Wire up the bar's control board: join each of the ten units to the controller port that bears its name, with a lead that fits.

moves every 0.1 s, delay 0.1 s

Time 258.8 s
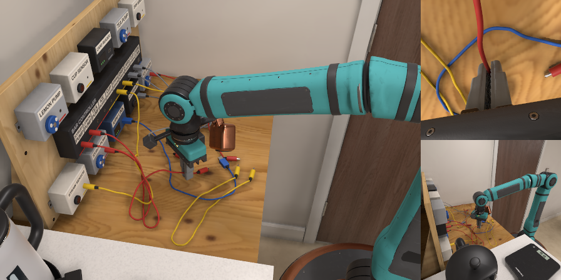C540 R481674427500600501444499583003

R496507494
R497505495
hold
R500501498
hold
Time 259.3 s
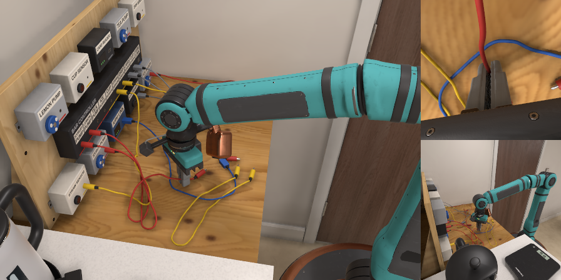C540 R479677425500600501444499583003

hold
hold
R501499500500500500519
hold
hold
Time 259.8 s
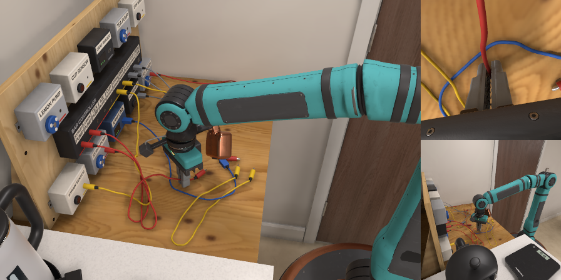C540 R479677425500600501444499583013

hold
R501498499
R501496500
R502492500
R502487501
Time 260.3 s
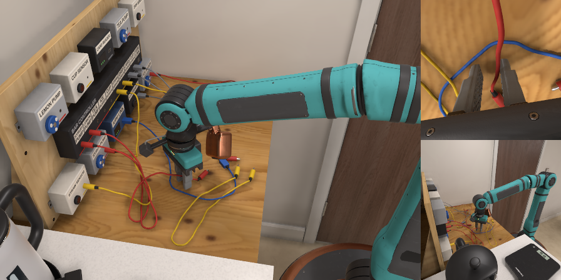C540 R479677425500600501444499583022

R503483501
R503481501
R503481501
R502484501
R501487501
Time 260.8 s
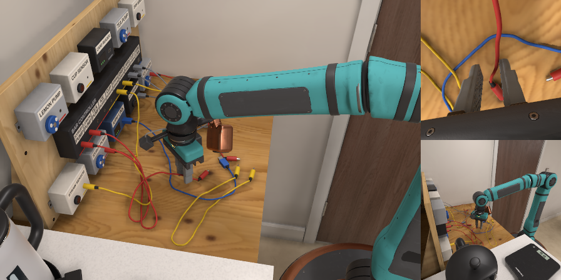C540 R480672425500600501444499583022

hold
hold
hold
hold
R502499500501499498500
R503499500502498496500
